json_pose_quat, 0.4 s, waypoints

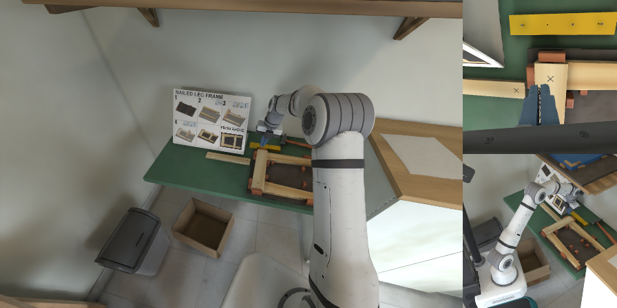R 602 349 929, -2 16 -99, 35 -92 -16, 2. Base. Head 29 47. Camera -6 189 1508, 60 33 -73, 49 -87 0
{"arm": {"position": [0.602, 0.349, 0.929], "rotation": [0.082, -0.980, -0.180, -0.005], "gripper": 0.002}, "base": [0.000, 0.000, 0.000], "head": [0.507, 0.821]}

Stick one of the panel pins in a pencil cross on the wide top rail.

{"arm": {"position": [0.674, 0.371, 0.913], "rotation": [0.009, -0.989, -0.144, -0.030], "gripper": 0.000}, "head": [0.509, 0.821]}
